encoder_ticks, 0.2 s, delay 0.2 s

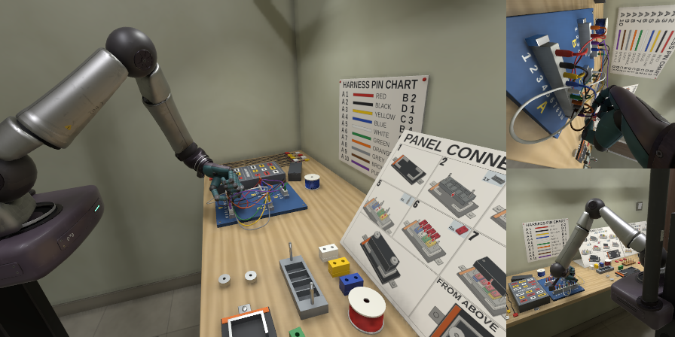R joints -21 57 31 100 -92 84 86, 486 157 68, 0 -79 -62, 100 0 0, 6, tips 18 32 106, 18 62 108, 7 44 74, -10 40 66, -21 39 59. Torso joints 664. Base. Camera 482 -495 405, 13 93 -35, 98 -18 -12
1805,2693,2395,3191,1006,3006,3031,6,18,32,106,18,62,108,7,44,74,-10,40,66,-21,39,59,664,0,0,2048

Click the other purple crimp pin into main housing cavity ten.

1866,2567,2475,3222,1056,2970,2985,34,14,11,116,15,84,118,7,44,74,-10,40,66,-21,39,59,663,0,0,2048
